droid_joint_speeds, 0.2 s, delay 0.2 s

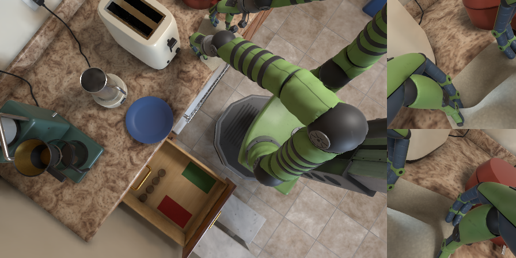R joints -70 14 -55 123 -33 22 36, 537 -139 480, -3 2 -100, 100 8 -3, 53, tips 15 7 146, 23 75 144, 6 75 144. L joints 99 -34 119 114 3 25 20, 541 7 477, -8 -3 -100, -99 7 8, 3, tips 15 -23 147, 23 -39 143, 6 -41 143. Torso joints 322. Camera 348 333 1313, 5 -7 -100, -81 -59 0

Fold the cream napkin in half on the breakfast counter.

[0.00, 0.00, 0.00, 0.00, 0.00, 0.00, 0.00, 0.61, 0.003, 0.015, 0.000, 0.000, -0.023, -0.001, 0.000, -0.018, -0.002, 0.00, 0.00, 0.00, 0.00, 0.00, 0.00, 0.00, 1.00, 0.000, 0.000, 0.000, 0.000, 0.000, 0.000, 0.000, 0.000, 0.000, -0.001]
